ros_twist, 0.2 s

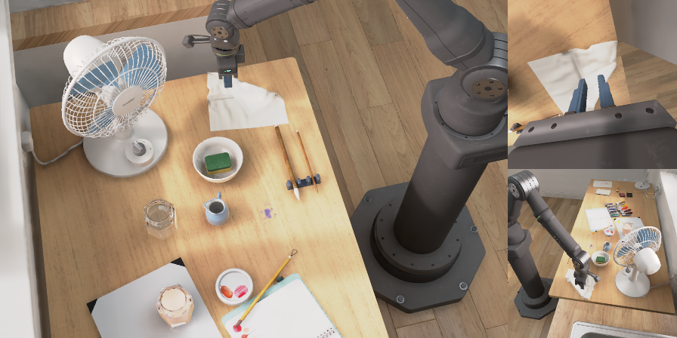R 557 -264 50, 0 0 -100, -13 -99 0, 22. Camera 730 806 1511, -11 -48 -87, -97 23 -1

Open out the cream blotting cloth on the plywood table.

twist: {linear: {x: -0.087, y: 0.180, z: -0.004}, angular: {x: -0.01, y: -0.01, z: -0.26}}
gripper: {position: 0.022}
